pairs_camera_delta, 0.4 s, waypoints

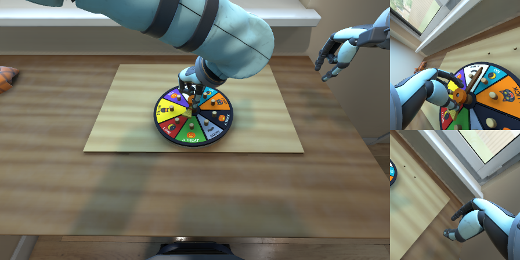R 292 -134 363, 0 54 84, 0 -84 54, 14, tips 13 21 105, 13 58 106, 5 37 62. L -5 -82 414, 0 54 84, 81 49 -32, 9, tips -5 -24 104, 28 -52 105, 6 -37 60. Base. Head 0 35. Camera 1155, 0 -54 -84

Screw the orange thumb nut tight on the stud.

R: position x=+0 y=+0 z=+0 grip=+1 thumb thumb_x=+0 thumb_y=+0 thumb_z=+0 index index_x=+0 index_y=+0 index_z=+0 middle middle_x=+0 middle_y=+0 middle_z=-1 | L: position x=+0 y=+0 z=+0 grip=+12 thumb thumb_x=+17 thumb_y=+7 thumb_z=+1 index index_x=-15 index_y=-7 index_z=+0 middle middle_x=+0 middle_y=+0 middle_z=-1 | base forward=+0 left=+0 turn_left=+0.0
